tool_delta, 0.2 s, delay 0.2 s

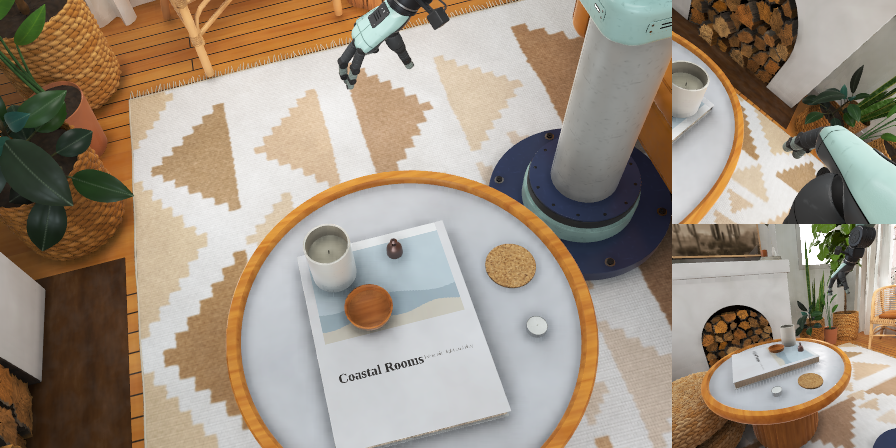R -36 876 868, 0 100 1, -97 0 -25, 96, tips 15 -12 123, 24 105 124, 6 106 125, -10 40 66, -22 39 60. Camera 1581, -11 85 52, 99 13 0

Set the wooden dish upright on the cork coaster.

R579527518499497486500t500500500i500500500m499500500r500500500l500500500
